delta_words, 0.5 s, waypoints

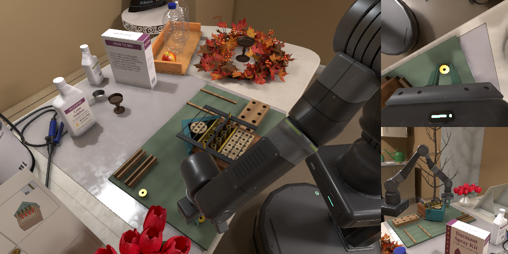R 14 643 261, 0 100 0, -84 1 -54, 24. Camera 671, -2 73 69, 100 2 0

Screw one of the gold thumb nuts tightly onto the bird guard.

R up 18 tipaway 0 close 23
